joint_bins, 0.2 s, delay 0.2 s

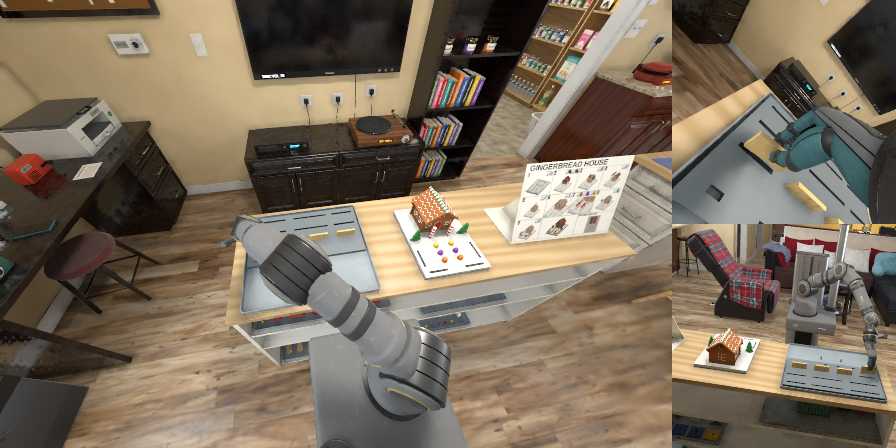R joints -55 50 -22 79 -24 25 64, 542 327 911, 4 0 -100, 100 0 4, 2, tips 12 30 104, 20 44 106, 6 46 105. Torso joints 586. Base. Camera 16 146 1554, 64 -11 -76, -17 -98 0

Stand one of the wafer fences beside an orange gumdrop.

126 102 126 163 126 117 125 0 128 128 128 128 128 128 128 128 128 128 128 128 128
